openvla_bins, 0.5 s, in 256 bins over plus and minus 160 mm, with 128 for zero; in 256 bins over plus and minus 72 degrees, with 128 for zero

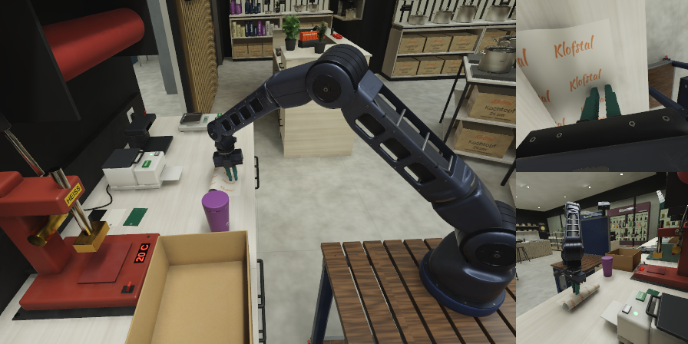R -103 23 1140, 15 81 56, 99 -12 -10, 12. Camera 1586, -3 -82 -57

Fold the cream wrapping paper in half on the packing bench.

127 123 125 129 109 154 127
